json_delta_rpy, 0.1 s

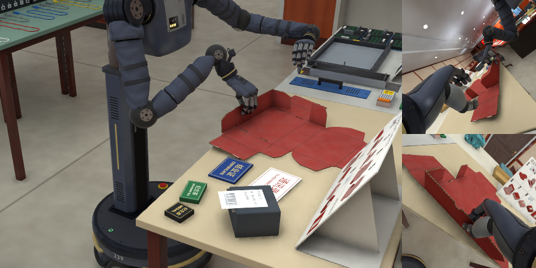R 414 -10 856, 2 5 -100, 99 12 2, 0, tips 19 41 124, 19 54 126, 4 50 123, -12 46 119, -28 50 109. L 472 318 930, 20 -66 -72, -3 74 -68, 50, tips 15 -14 124, 21 -79 125, 4 -79 125, -12 -80 122, -28 -82 109. Base. Camera 1098 -1535 1624, -44 77 -46, 87 50 1

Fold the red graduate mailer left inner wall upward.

{"right": {"position": {"x": -0.7, "y": 0.1, "z": 2.5}, "rotation": {"roll": 1.8, "pitch": -0.4, "yaw": 0.0}, "ring": {"ring_x": -0.7, "ring_y": 1.0, "ring_z": 0.9}}, "left": {"position": {"x": -0.5, "y": 5.3, "z": -16.3}, "grip": 0.53}}
